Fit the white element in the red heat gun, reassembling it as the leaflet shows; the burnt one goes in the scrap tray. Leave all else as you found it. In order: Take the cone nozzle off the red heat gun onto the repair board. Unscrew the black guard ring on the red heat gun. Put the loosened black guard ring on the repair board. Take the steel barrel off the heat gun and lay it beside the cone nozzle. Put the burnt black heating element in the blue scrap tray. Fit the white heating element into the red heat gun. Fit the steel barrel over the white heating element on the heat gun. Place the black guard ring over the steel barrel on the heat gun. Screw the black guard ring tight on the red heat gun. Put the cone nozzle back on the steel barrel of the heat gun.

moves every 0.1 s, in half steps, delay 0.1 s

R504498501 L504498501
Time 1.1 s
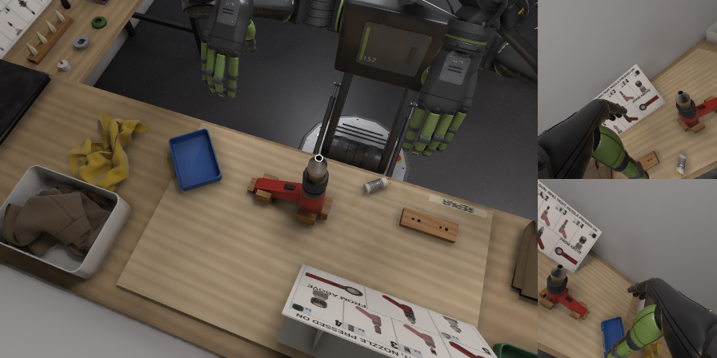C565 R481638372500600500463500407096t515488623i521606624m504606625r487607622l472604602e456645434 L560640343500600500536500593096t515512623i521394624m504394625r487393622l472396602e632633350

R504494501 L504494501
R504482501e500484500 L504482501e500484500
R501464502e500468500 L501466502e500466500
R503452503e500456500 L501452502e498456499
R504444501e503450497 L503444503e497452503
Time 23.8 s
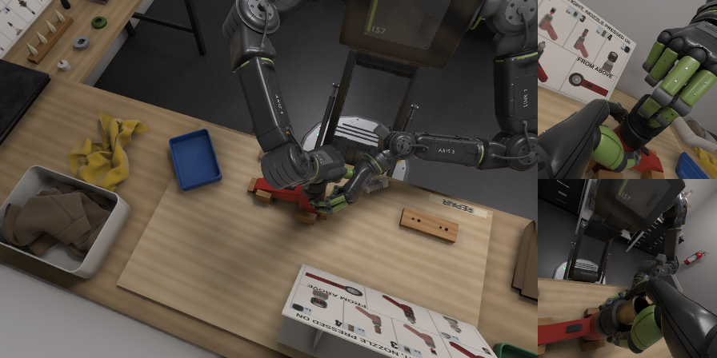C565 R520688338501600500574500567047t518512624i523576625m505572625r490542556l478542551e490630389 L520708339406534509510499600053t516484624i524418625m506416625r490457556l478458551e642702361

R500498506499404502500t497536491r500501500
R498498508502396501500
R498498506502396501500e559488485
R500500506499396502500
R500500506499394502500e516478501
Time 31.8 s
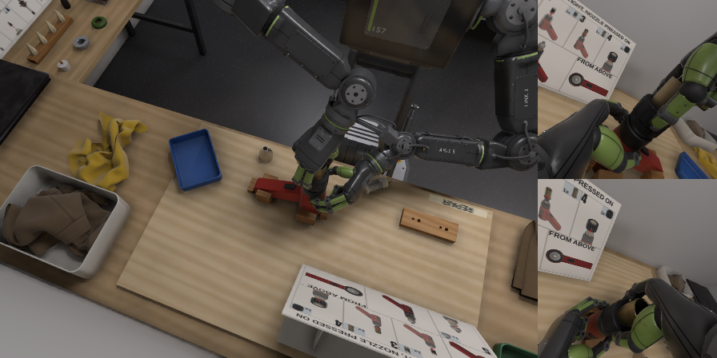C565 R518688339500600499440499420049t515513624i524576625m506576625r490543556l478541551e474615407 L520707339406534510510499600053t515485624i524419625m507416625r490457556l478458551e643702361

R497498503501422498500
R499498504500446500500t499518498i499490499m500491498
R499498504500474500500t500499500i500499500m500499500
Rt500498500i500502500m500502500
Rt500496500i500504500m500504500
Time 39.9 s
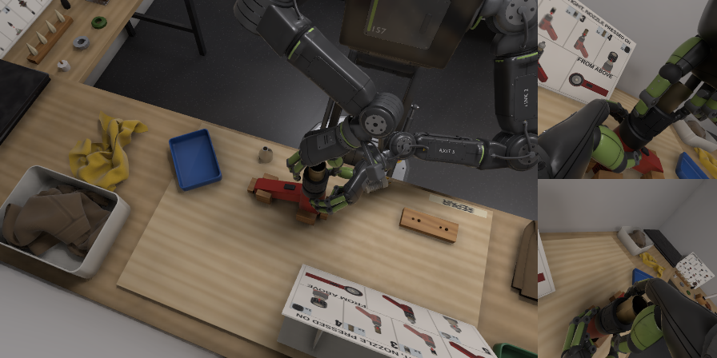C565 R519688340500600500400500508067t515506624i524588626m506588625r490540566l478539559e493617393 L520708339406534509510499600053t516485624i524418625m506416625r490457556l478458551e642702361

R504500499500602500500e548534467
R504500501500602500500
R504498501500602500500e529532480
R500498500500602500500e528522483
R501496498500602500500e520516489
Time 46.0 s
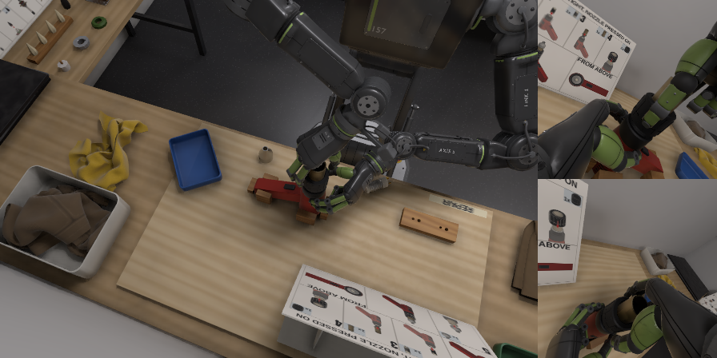C565 R519688340500600499402500479067t515506624i524588625m506588626r490541565l479540559e493615394 L520707339406534510510499600053t515484625i523418626m507416625r490457556l478458551e643702361

R501500502500602500500e556528461
R501500502500604500500
R504498501500602500500
R502500501500602500500
R500500500500602500500e523536480
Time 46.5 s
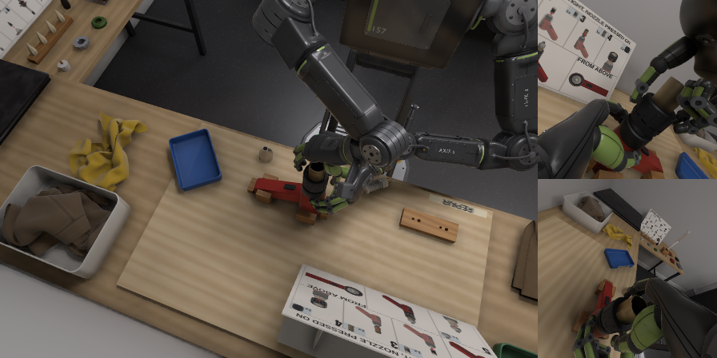C565 R520688340500600500427500569067t515506624i524588625m506588626r490540566l479539560e503624386 L520707339406534509510499600053t516484625i523418626m507416625r490457556l478458551e643702361

R498498499500602500500e521522486
R499496498500602500500
R501498498500602500500
R498498499498602499500
R498498501498602499500
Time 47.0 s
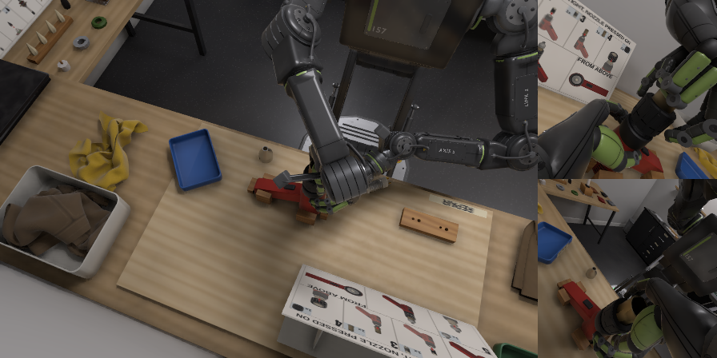C565 R520688339499600501515500599067t515506624i524588625m506588626r490540566l479539560e502630384 L520707339406534510510499600053t516484625i523418626m507416625r490457556l478458551e643702361

R496498501498600499500t500505500i500495500m500495500
R498498501501586498500e439484534
R499496504501566498500i500495500m500495500
R501496502498536499500t500504500i500495500m500495500
R499496502498512499500t500504500i500495500m500495500
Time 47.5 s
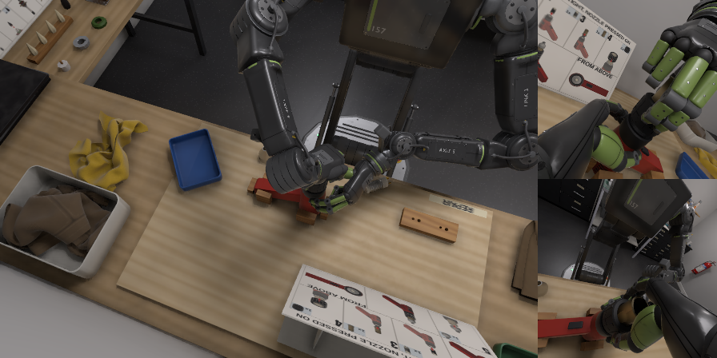C565 R519688339500600501580499560057t515510624i524583625m506582626r490540566l479539560e488627392 L520707339406534509510499600053t516484625i523418626m507416625r490457556l478458551e643702361

R501498502t500499500i500495500m500494500
Ri500495500m500494500
Ri499500500m500494500
Rt500502500i499499500m500499499
Rt501516499i499494499m500495498r500500499l500501499
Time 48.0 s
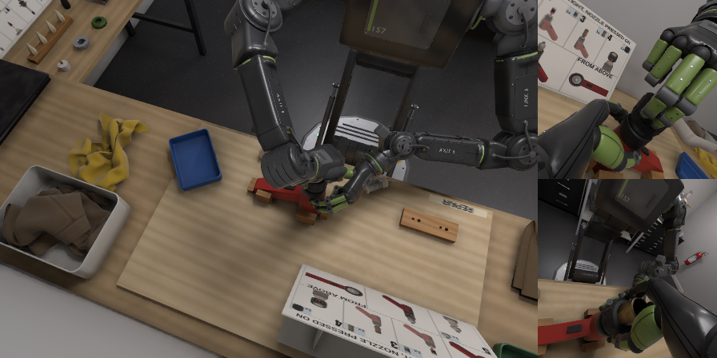C565 R520687339500600501581499559052t515510624i523578626m506576626r490540566l479539560e487627392 L520707339406534509510499600053t516484625i523418626m507416625r490457556l478458551e643702361

Rt502529495i499486498m500488496r500500497l501500497
Rt503536491i499482496m499483494
Rt503534492r500500497l501501497
R501498504500486500500t503535491i498480496m500481494r500500497l501501497
R501498504500462500500
R501498502500434500500m500482495r500500497l500500498
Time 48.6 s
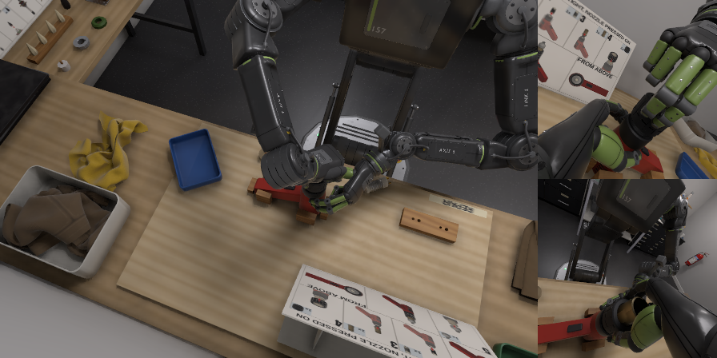C565 R520688339500600500576500565048t515513624i524577625m506575625r490540561l479540555e490628390 L520707339406534509510499600053t516484625i523418626m507416625r490457556l478458551e643702361

R501500504499412502500
R503500505499402502500m499482494r500501497l500500498
R503498505500398500500e563496479
R501500504500396500500
R500500506500396500500t501535491r499501499l500501499
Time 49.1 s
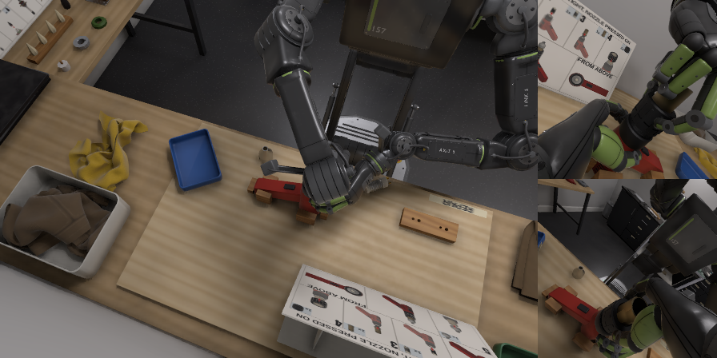C565 R520687339500600500502500600047t516514624i524577626m506575625r491541558l479540553e505628384 L520707339406534509510499600053t516484625i523418626m507416625r490457556l478458551e643702361

R500500506499396502500e501482504
R499500504499394502500
R498500506500396500500t500535491r500501499l500501499e486458519
R500500506500396500500
R500498506500396500500
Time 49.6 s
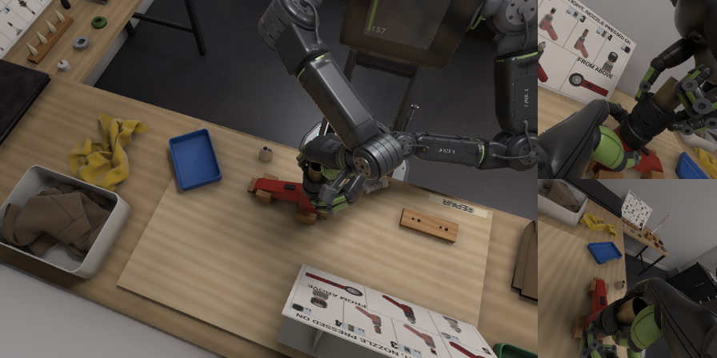C565 R519687340499600500419499559047t516514624i524577626m506575625r490542557l478541551e502619388 L520707339406534509510499600053t515484625i523418626m507416625r490457556l478458551e643702361

R498498506501396498500
R499498504501396498500
R499498504500396500500
R499498504498394499500
R499498504501394498500
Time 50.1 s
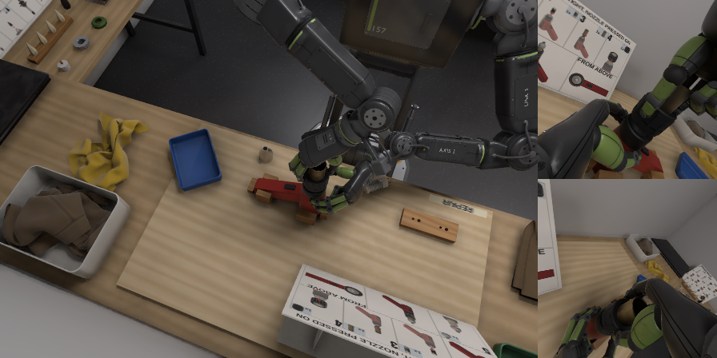C565 R518687340499600500403499476047t516514624i524577626m506575625r490542556l478542551e492612396 L520707339406534510510499600053t515485625i523418626m507416625r490457556l478458551e643702361

R499498504501396498500
R501498502501396498500
R501500502501406498500
R501500502499420498500 Lt499479496i500510499
R503496505499446498500
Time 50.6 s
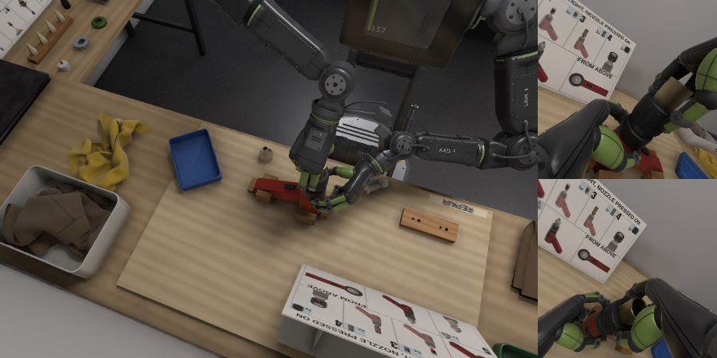C565 R518687339499600500469500405047t515514624i524577626m506575625r490542556l478542551e469616413 L520707339406534509510499600053t515485625i523418626m507416625r490457556l478458551e643702361

R503490505501474498500
R505490506
hold
hold
hold
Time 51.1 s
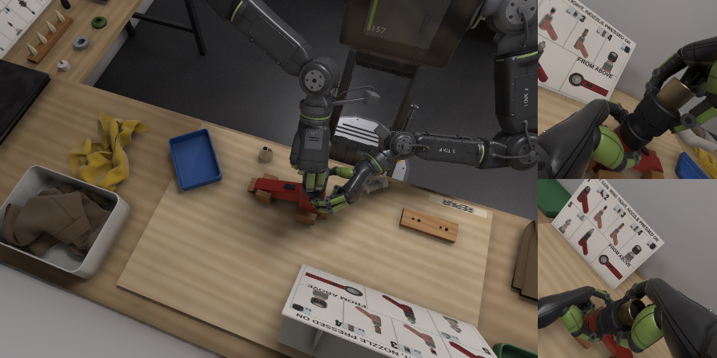C565 R518686340500600500486500401047t514514624i524577626m506575625r490542556l478542551e467617415 L520707339406534510510499600052t515485625i524418626m507416625r490457556l478458551e643702361

R499494502t502530493i498483497m501485496r500501499
R500492500t502527494i498485497m501487496
R500480500t501524495m500488497
R499466502t501522496i498486497
R499454502t502521496m500489497
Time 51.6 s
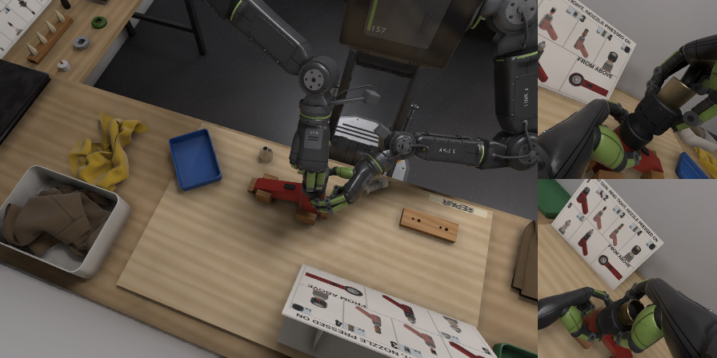C565 R518683339500600500486500401048t514513624i524577625m506575625r490543556l478542551e467615416 L520707339406534510510499600052t515485625i524418626m507416625r490457556l478458551e643702361

R501448502t502521497i499488498e506474514
R501446502t502521497m500490497 Lt500479496m499509499
R501446502t502520497
R500446500i498489498m500491498
R499448498
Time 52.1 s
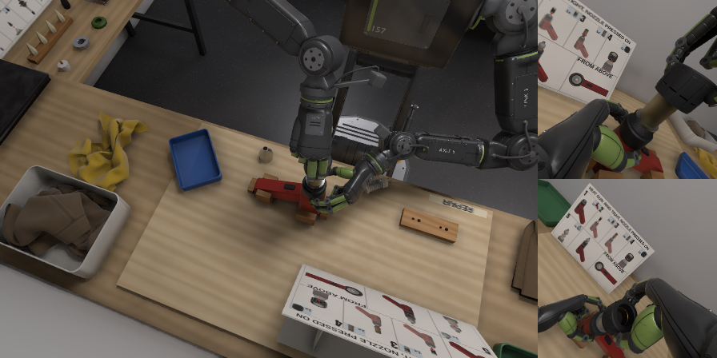C565 R518670339500600500486500401048t514512624i524576625m506574625r490543556l478542551e469609419 L520707339406534509510499600053t515484625i524418626m506416625r490457556l478458551e643702361

R489452495500502500500t503520497
R478458491500504500500
R458474481500508500500
R441496474500514500500
R433526471500520500500
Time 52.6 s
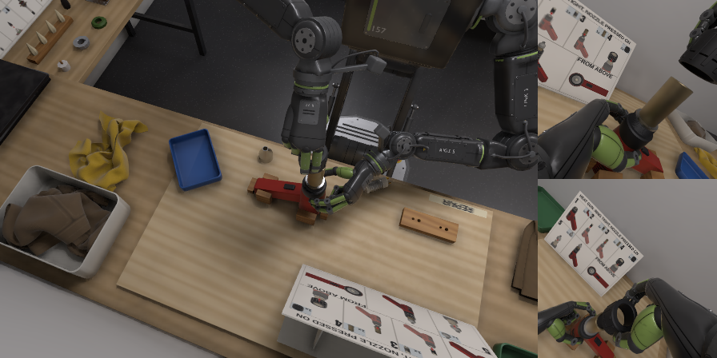C565 R511660336501600500481500402048t515512624i524576625m506574625r490543556l478542551e468609421 L520707339406534509510499600053t515484625i524418626m506416625r490457556l478458551e643702361

R435552472498522501500e492520491
R439574473499524502500
R443586474500526500500
R451590475500526500500
R457588476498526501500
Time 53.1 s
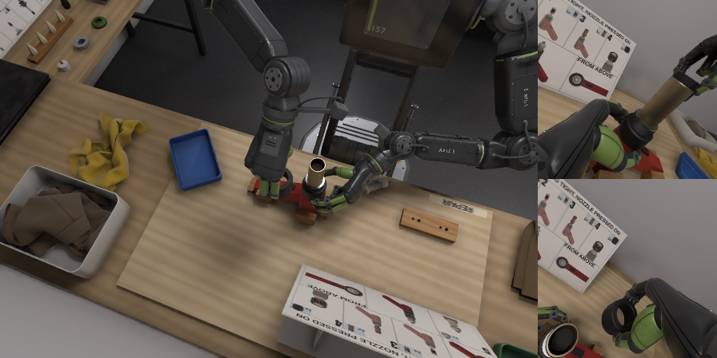C565 R495676329501600500462501407048t515512624i524576625m506574625r490543556l478542551e466615418 L520707339406534509510499600053t515484625i524418626m506416625r490457556l478458551e643702361

R457586476498526501500
R454588480500526500500
R462588486500524500500e510540467
R476584490499520502500
R487582496499514502500
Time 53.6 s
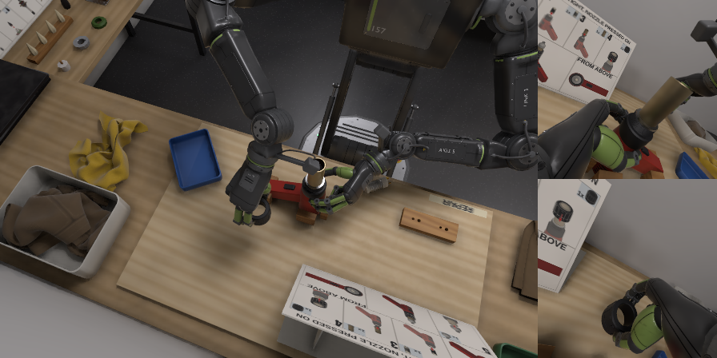C565 R483703322501600500440501420048t515512624i524576625m506574625r490543556l478542551e468628408 L520707339406534509510499600053t515484625i524418626m506416625r490457556l478458551e643702361

R494580500498510499500
R497574503498508499500e498558487
R498564506e497556491
R499546504499504502500
R502530501
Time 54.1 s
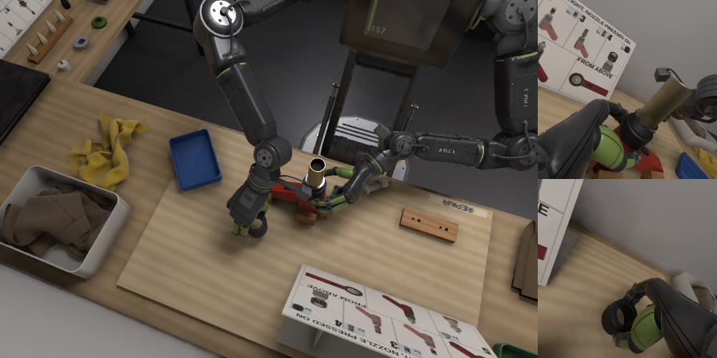C565 R481723322500600500434500425048t515512624i524576625m506574625r490543556l478542551e468641404 L520707339406534509510499600053t515484625i524418626m506416625r490457556l478458551e643702361

R504520499
R502514501
R501506502
R501500502
hold
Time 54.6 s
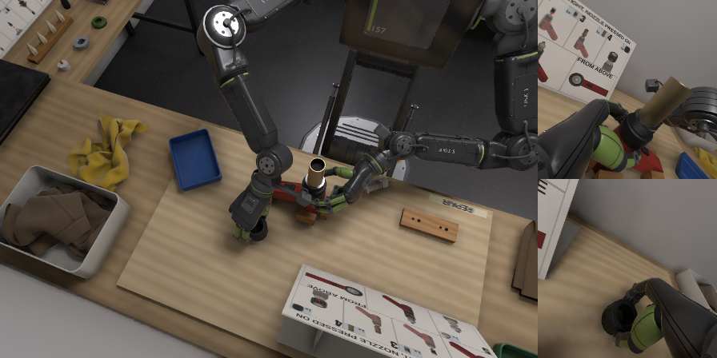C565 R481728322500600500434500425048t515512624i524576625m506574625r490543556l478542551e469643403 L520707339406534509510499600053t515484625i524418626m506416625r490457556l478458551e643702361

hold
Rt501510499i499495499m500496499
Rt500499500i500499500m500499500
Rt500498500i500502500m500502500
Rt500496500i500504500m500504500
Rt500492500i500511500m500514500r500499502l500499501
Rt500488500i500515500m500517500r500498506l501497503
Rt500493500i500511500m500513500r500499504l501498505
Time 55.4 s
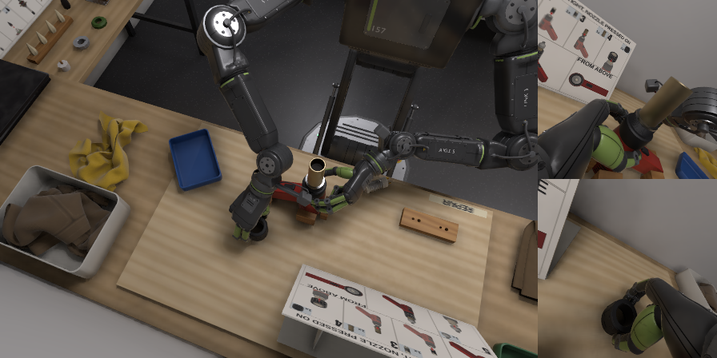C565 R481728322500600500433500425064t515505624i524584626m506584626r490542557l478541551e469643403 L520707339406534509510499600053t515484625i524418626m506416625r490457556l478458551e643702361

Rt500498500r500497504
Rr500499505l500500502
Rl500500502
hold
Rr500500502l500500502
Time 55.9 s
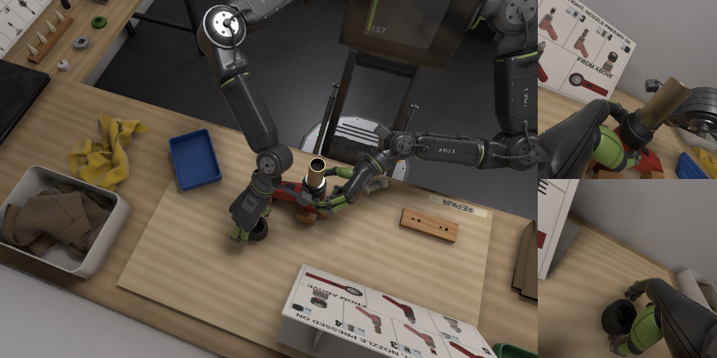C565 R481728322500600500433500425077t515501624i524592625m506593626r490540565l479539557e469643403 L520707339406534509510499600053t515484625i524418626m506416625r490457556l478458551e643702361

R502490501r500500501l500500502
R502474501
R502452499l501500502
R504432499 Lt501480496
R508416502t500506500i500495500m500495500
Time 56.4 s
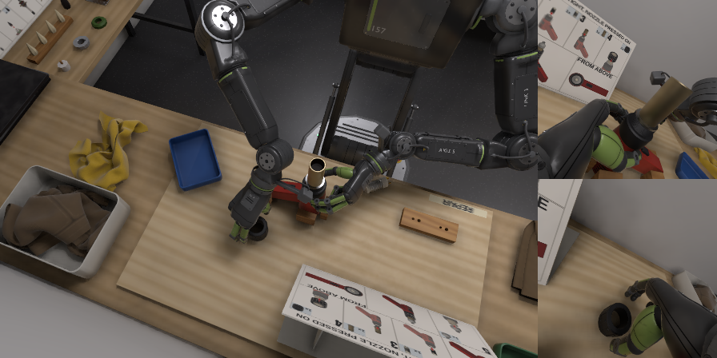C565 R481721321500600500434500425077t515501624i524592625m506593626r490540566l479539559e468641404 L520707339406534509510499600053t515484625i524418626m506416625r490457556l478458551e643702361

R517406507
R524400510i500495500
R531400514t500505500i500495500m500495500
R536404517t500501500i500499500m500499499
R537406522t500506500i500497500m500497499l500500499
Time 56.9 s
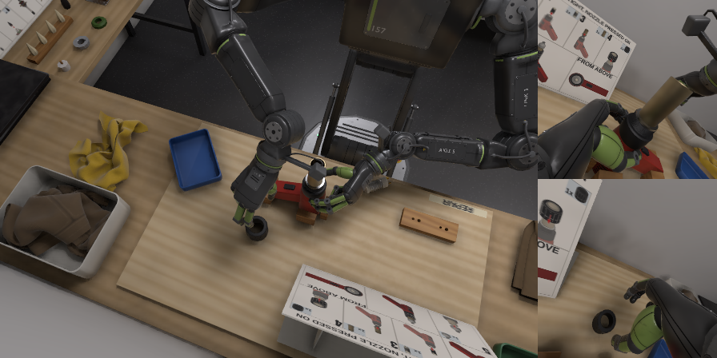C565 R488693324500600499433499425063t515508624i524585625m506586625r490540566l479539560e468625409 L520707339406534509510499600052t516484624i524418626m506416625r490457556l478458551e643702361

R535404523t500502500m500498500l500500499e512448516
R535402521t500506500i500497500m500496500e514448515
R542410526t501500500i500499500m500500501l500500501e517454512
R551424532t500499500m500499500l500500501e518458510
R564446536
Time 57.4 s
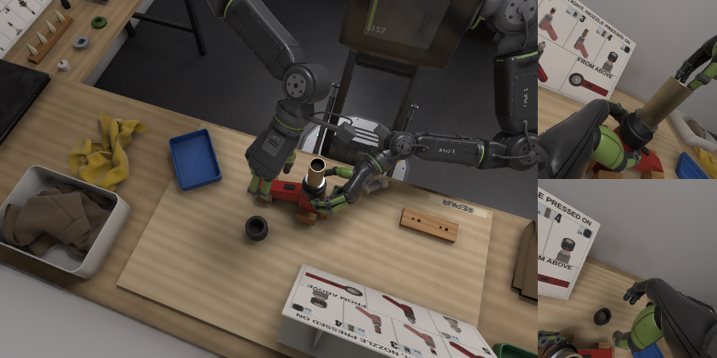C565 R498671330500600499433499425057t515512624i524583625m506584626r490540566l479539560e471614412 L520708339406534509510499600052t516484624i524418626m506416625r490457556l478458551e643702361

R575468534
R578490532
R572502532
R554516527
R532534518
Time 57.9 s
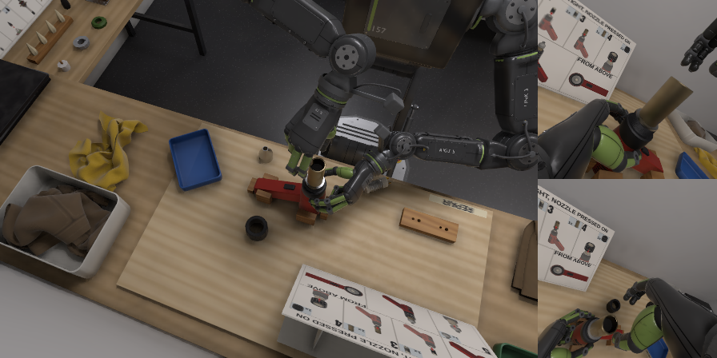C565 R517667339500600499433499425058t515510624i524583625m506583625r490540566l479539560e478607410 L520707339406534509510499600052t516484624i524418626m506416625r490457556l478458551e643702361

R512544510
R503542503
R502534501
R500528500
R499518502
